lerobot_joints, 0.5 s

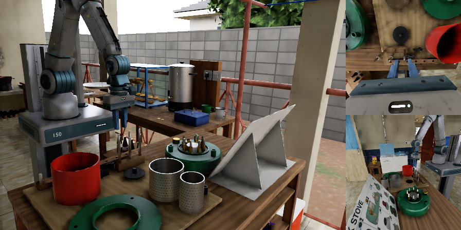R joints -14 15 -1 132 2 33 7, 411 78 1002, 0 1 -100, 6 -100 -1, 24. Torso joints 591. Camera 1156 -418 1279, -67 70 -26, 72 69 2
{"j1.pos": -13.5, "j2.pos": 15.3, "j3.pos": -1.4, "j4.pos": 131.7, "j5.pos": 1.7, "j6.pos": 32.7, "j7.pos": 7.5, "grip.pos": 22, "t1.pos": 591.1}

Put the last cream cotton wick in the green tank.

{"j1.pos": 4.4, "j2.pos": 12.2, "j3.pos": -4.2, "j4.pos": 139.3, "j5.pos": 1.8, "j6.pos": 28.8, "j7.pos": -21.5, "grip.pos": 22, "t1.pos": 591.1}
